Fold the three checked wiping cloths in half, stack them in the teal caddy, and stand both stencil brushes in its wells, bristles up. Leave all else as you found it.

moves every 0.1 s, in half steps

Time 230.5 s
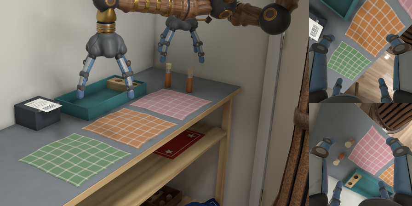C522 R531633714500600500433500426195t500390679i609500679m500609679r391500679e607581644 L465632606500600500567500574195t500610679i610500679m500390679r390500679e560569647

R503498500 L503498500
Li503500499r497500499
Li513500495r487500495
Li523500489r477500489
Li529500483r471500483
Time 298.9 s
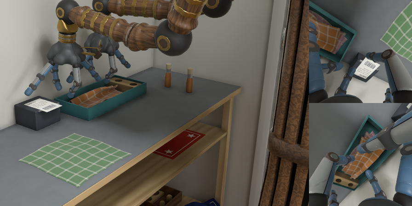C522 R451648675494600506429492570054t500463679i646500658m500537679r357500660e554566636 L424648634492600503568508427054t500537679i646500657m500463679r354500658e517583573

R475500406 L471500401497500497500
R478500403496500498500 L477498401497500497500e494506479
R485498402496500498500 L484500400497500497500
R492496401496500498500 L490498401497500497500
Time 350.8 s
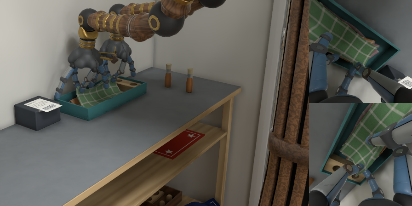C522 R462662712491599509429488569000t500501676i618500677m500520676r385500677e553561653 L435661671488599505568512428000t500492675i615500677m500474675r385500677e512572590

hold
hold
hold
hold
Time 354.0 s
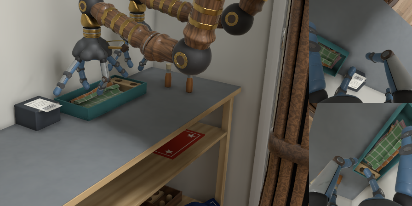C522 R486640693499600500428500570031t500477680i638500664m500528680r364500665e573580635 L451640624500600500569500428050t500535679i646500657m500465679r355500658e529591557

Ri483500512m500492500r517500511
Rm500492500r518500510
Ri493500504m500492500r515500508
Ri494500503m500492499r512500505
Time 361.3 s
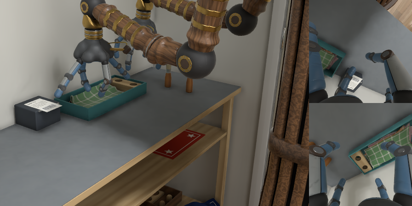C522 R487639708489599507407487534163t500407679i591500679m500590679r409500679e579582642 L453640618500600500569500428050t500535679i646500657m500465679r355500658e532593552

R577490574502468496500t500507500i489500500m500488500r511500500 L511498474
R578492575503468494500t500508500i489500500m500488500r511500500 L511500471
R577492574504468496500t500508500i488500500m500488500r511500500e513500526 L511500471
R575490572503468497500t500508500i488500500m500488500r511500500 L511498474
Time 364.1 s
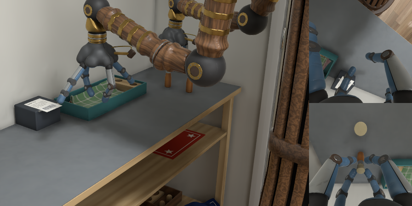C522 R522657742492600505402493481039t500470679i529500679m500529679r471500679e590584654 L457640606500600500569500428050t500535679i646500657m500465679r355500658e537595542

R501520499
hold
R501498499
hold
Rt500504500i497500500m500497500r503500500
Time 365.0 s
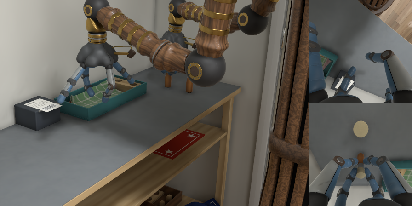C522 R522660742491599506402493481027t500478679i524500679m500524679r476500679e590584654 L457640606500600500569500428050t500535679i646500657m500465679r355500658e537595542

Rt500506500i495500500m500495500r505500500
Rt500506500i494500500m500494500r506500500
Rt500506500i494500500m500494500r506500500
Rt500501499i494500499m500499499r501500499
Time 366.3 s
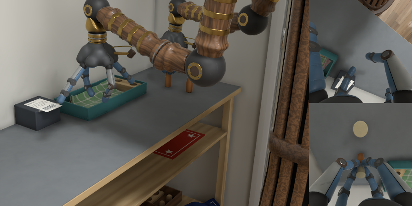C522 R522659742491599506402493481017t500483679i518500679m500520679r481500679e590584654 L457640606500600500569500428050t500535679i646500657m500465679r355500658e537595542

R501458499
R500438497
R493426495i487500493m499484492r515500492
R468436492t500512494i485500492m499482491r516500491
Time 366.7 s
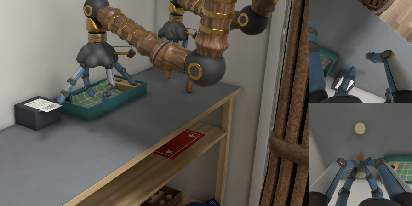C522 R522647742491599506402492481017t500483679i518500679m500520679r481500679e590584653 L458640606500600500569500428050t500535679i646500657m500465679r355500658e537595542

R441454486t500513493i483500491m499481490r518500490
R416474483i483500490m499480489r519500489e441470513
R402490479e434462515
R395496478e434458517
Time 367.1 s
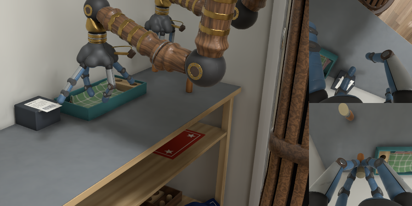C522 R507641739491599506402493481017t500483679i518500679m500520679r481500679e579578656 L458640606500600500569500428050t500535679i646500657m500465679r355500658e537595543

R398496478e434454517
R398496475
R399496476
R407496480
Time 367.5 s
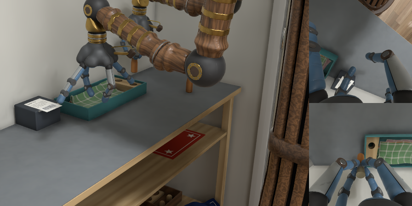C522 R481641734492600505402493481017t500483679i517500678m500520679r481500679e565567660 L457640606500600500569500428050t500535679i646500657m500465679r355500658e537595542

R417498481
R441508486
R466518493
R489514497
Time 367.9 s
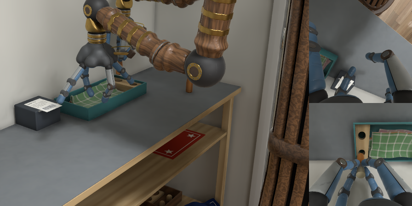C522 R467644731492600506402494481017t500483679i517500678m500520679r481500679e555556664 L457640606500600500569500428050t500535679i646500657m500465679r355500658e537595542

hold
R506498497
hold
hold
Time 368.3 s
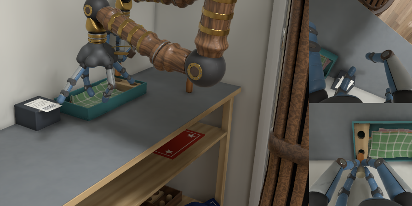C522 R467644731492599506402493481017t500483679i517500678m500520679r481500679e555557664 L458640606500600500569500428050t500535679i646500657m500465679r355500658e537595542

hold
R506508495
R512518489
R510524490
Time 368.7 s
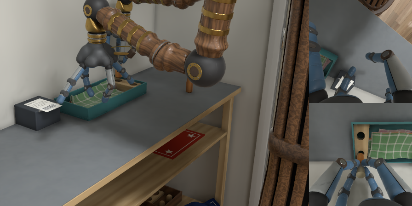C522 R467647730492599506402493481017t500483679i517500678m500520679r481500679e556558663 L457640606500600500569500428050t500535679i646500657m500465679r355500658e537595542

R504526496
R503530497
R504532499
R504532499
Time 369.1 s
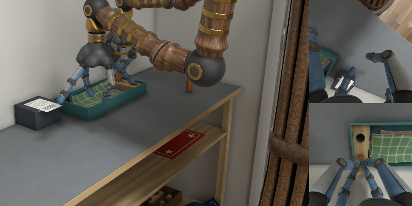C522 R468654730492599506402493481017t500483679i518500678m500520679r481500679e555556665 L457640606500600500569500428050t500535679i646500657m500465679r355500658e537595542

R504530499
R503516497
hold
hold
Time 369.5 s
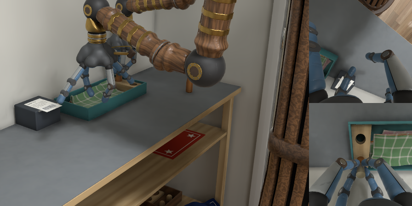C522 R467658730492599506402493481017t500483679i518500678m500520679r481500679e553553667 L457640606500600500569500428050t500535679i646500657m500465679r355500658e537595542

hold
hold
hold
R506496497
hold
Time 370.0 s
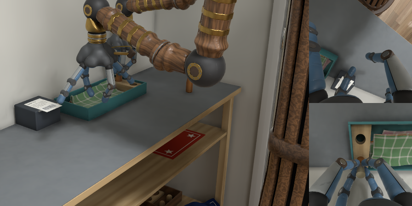C522 R468658730491599506402493481017t500483679i518500678m500520679r481500679e554554667 L457640606500600500569500428050t500535679i646500657m500465679r355500658e537595542

R506496497
hold
hold
Rt500507497i492500496m499489495r510500496
R504494499t500499500i499500500m500499500r501500500
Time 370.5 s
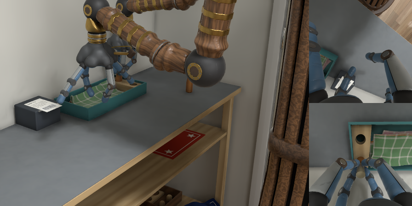C522 R468658730491599506402493481017t500483679i518500679m500520679r481500679e554554666 L457640606500600500569500428050t500535679i646500657m500465679r355500658e537595542

Ri501500500m500501500r499500500
R506490497t500499499i502500499m500502499r499500499
R506474497t500499499i502500499m500502499r498500499
R504456496t500498499i502500499m500502499r498500499
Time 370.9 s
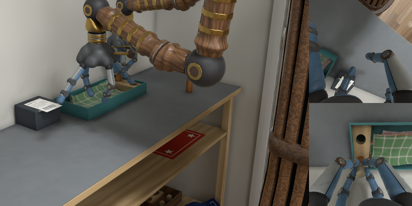C522 R468656730491599506402493481022t500481679i520500678m500522679r479500679e555556665 L457640606500600500569500428050t500535679i646500657m500465679r355500658e537595542

R506442495t500491500i508500500m500507500r492500500
R512436495t500488500i510500501m500509500r490500500
R527436491t500491500m500507500r492500500
R546442488r496500500
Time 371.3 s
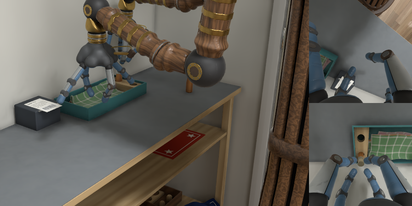C522 R470642728491599506402492481040t500470679i529500679m500530679r470500679e560563660 L457640606500600500569500428050t500535679i646500657m500465679r355500658e537595542

R573464490497500497500i502500500m500501500
R592484496496500496500 L503498500
R602496501496500496500
R602498501496500496500
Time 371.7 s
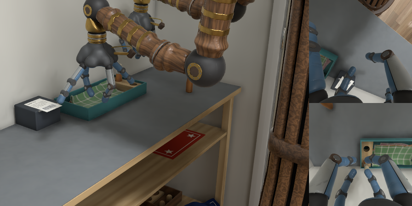C522 R488637727492600505402493481042t500469679i530500679m500531679r469500679e572575654 L457640606500600500569500428050t500535679i646500657m500465679r355500658e537595542

R602500501497500494500e546534482
R602498501497500494500
R602498498496500496500
R602498498496502496500
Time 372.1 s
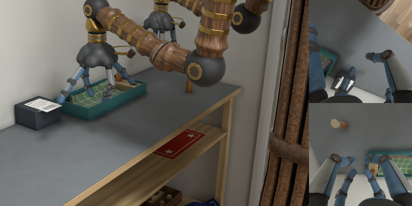C522 R510636727495600503402495480042t500469679i531500679m500531679r469500679e585583649 L457640606500600500569500428050t500535679i646500657m500465679r355500658e537595543

R603498500497502494500
R600498499497500494500
R599500501495500494500
R595500499
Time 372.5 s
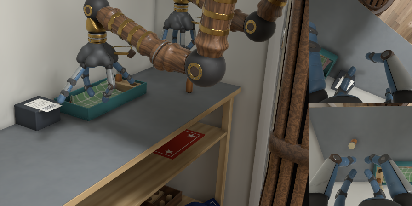C522 R532636727498600501402498481042t500469679i531500679m500531679r469500679e596588645 L458640606500600500569500428050t500535679i646500657m500465679r355500658e537595543

R579498500499500496500
R558498498499500496500
R531498498
hold
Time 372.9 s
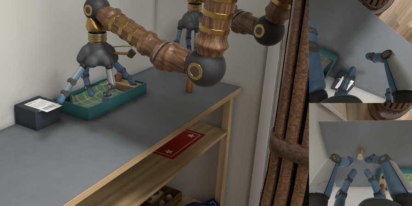C522 R544636727499600501402499481042t500469679i531500679m500531679r469500679e603591643 L458640606500600500569500428050t500535679i646500657m500465679r355500658e537595543

hold
hold
hold
hold
R501500499
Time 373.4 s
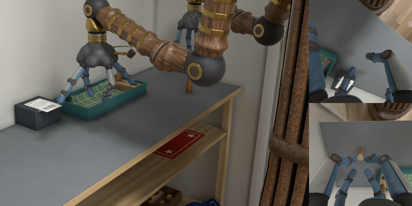C522 R545636727500600500402500481042t500469679i531500679m500531679r469500679e603591643 L457640606500600500569500428050t500535679i646500657m500465679r355500658e537595543

hold
hold
hold
R503524497t500502499i497500499m500497499r502500499
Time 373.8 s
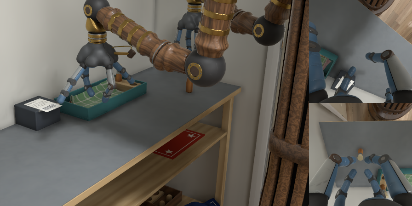C522 R544636727500600500402500481042t500469679i531500679m500531679r469500679e602591643 L457640606500600500569500428050t500535679i646500657m500465679r355500658e537595543

R504550499t500505498i492500497m500492497r507500497
R506560497t500501499i497500499m500497499r502500499
R504556499t500504499i494500498m500494498r506500498
R503554497t500498502i504500502m500504502r497500502
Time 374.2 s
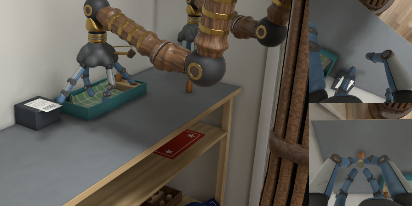C522 R545650727500600500402500481032t500473677i525500677m500525677r474500677e605591642 L458640606500600500569500428050t500535679i646500657m500465679r355500658e537595543

R501552499
R501546499
R500538497
R500520497t500499500
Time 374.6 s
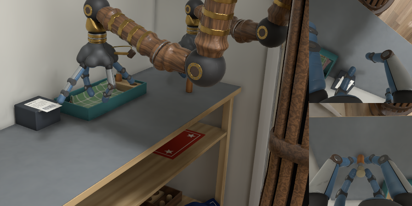C522 R545660727500600500402500481039t500471679i529500679m500530679r470500679e605592642 L457640606500600500569500428050t500535679i646500657m500465679r355500658e537595543

hold
R501498499
hold
Rt500503500i497500500m500497500r503500500
Rt500506500i495500500m500495500r505500500
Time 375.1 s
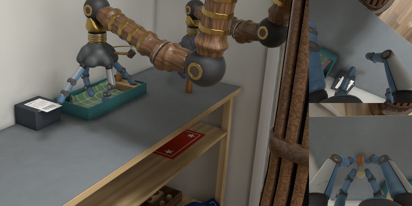C522 R545660727500600500402500481039t500471679i529500679m500529679r471500679e606592641 L458640606500600500569500428050t500535679i646500657m500465679r355500658e537595543

Ri495500500m500495500
Rt500506500i494500500m500494500r505500500
Rt500505500i494500500m500494500r505500500
Rt500506500i494500500m500494500r505500500
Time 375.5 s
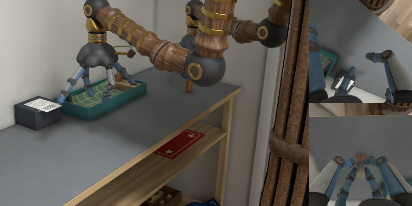C522 R545660727500600500402500481025t500478679i522500679m500523679r477500679e606592641 L457640606500600500569500428050t500535679i646500657m500465679r355500658e537595543

Rt500506500i494500500m500494500r505500500
Rt500506500i494500500m500494500r506500500
Rt500502499i498500499m500497499r502500499
Rt500506496i492500495m500490494r508500495
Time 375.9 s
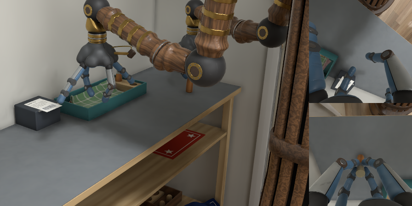C522 R545659727500600500402500481019t500482680i519500680m500521681r479500680e606592641 L458640606500600500569500428050t500535679i646500657m500465679r355500658e537595543

Rt500510493i485500491m500483490r515500491
Rt500514492i481500489m500480488r519500489
Rt500513493i482500490
hold
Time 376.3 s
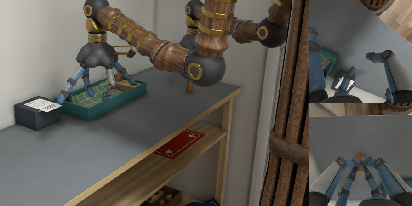C522 R545660727500600500402500481017t500483679i517500679m500519679r480500679e606592641 L457640606500600500569500428050t500535679i646500657m500465679r355500658e537595543

hold
hold
R501494499
R501478499
R501460499
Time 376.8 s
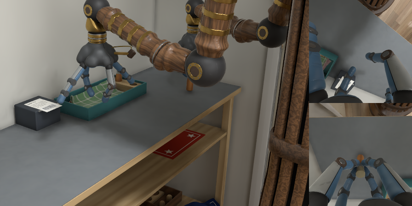C522 R545657727500600500402500481017t500483679i517500679m500519679r480500679e606592641 L457640606500600500569500428050t500535679i646500657m500465679r355500658e537595543

R501442499
R496430498
R476434495
R452448493
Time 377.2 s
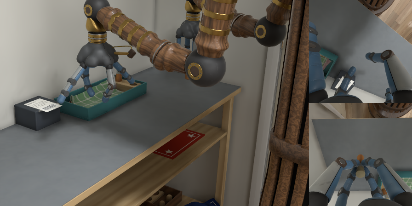C522 R542643726499600501402500481017t500483679i517500679m500519679r480500679e604591642 L458640606500600500569500428050t500535679i646500657m500465679r355500658e537595543

R427470492
R408490490
R399498488
R400496486e431470517
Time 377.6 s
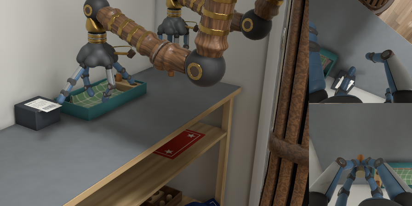C522 R521641724501600500402501481017t500483679i517500679m500519679r480500679e592587647 L457640606500600500569500428050t500535679i646500657m500465679r355500658e537595543

R403496486
R401496485
R403496486
R404496488
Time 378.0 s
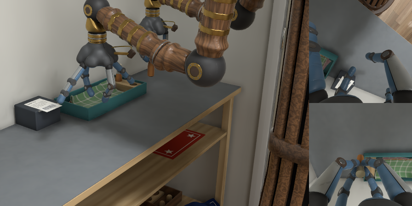C522 R499641722501600500402501481017t500483679i517500679m500519679r480500679e578579651 L457640606500600500569500428050t500535679i646500657m500465679r355500658e537595542

R411498490
R424500492
R449508492
R470518495
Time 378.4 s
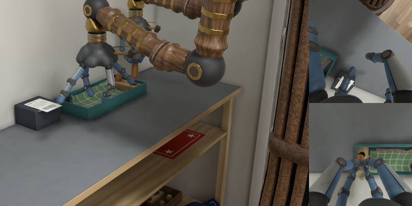C522 R484643720501600500402501481017t500483679i517500679m500519679r480500679e566571655 L457640606500600500569500428050t500535679i646500657m500465679r355500658e537595542

R489514497
hold
hold
hold
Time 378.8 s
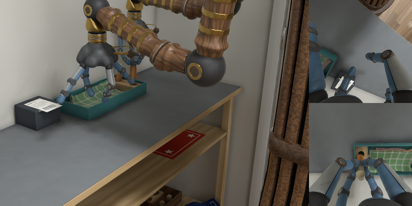C522 R483644720500600500402500481017t500483679i517500679m500519679r480500679e565570655 L457640606500600500569500428050t500535679i646500657m500465679r355500658e537595542

hold
R506510495
R507522490
R509526492
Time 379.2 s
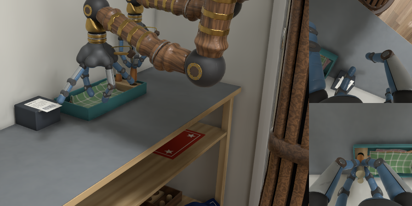C522 R484647719500600500402500481017t500483679i517500679m500519679r480500679e566571654 L457640606500600500569500428050t500535679i646500657m500465679r355500658e537595542

R504526496
R503530500
R503532500
R503532500m499480488r517501490
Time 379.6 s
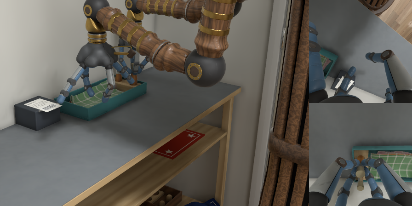C522 R484655719500600500402500481017t500483679i517500679m500519679r480500679e566570655 L457640606500600500569500428050t500535679i646500657m500465679r355500658e537595542

R501530499
R503516497
hold
R503496500
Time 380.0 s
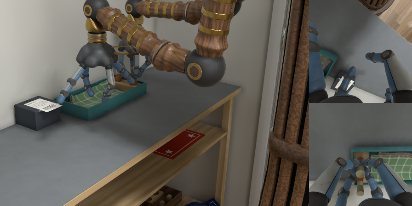C522 R484658719500600500402500481017t500483679i517500679m500519679r480500678e566570655 L457640606500600500569500428050t500535679i646500657m500465679r355500658e537595542

R503498500
Rt500509495i487501493m499485492r513501493
Rt500503499i496500498m500495498r505500498
R501496499t500499500i501500500m500501500r499500500
R501494499t500499500i501500500m500501500r499500500
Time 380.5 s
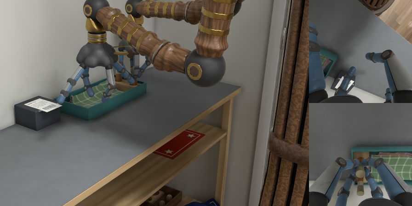C522 R484658719500600500402500481019t500482679i518500679m500520680r479500679e566570656 L457640606500600500569500428050t500535679i646500657m500465679r355500658e537595542

R503492500t500498499i502500499m500501499r498500499
R504476499t500498499i502500499m500502499r498500499
R503458497t500494500i507500500m500505500r495500500
R504444496t500490500i511500500m500510499r490500500
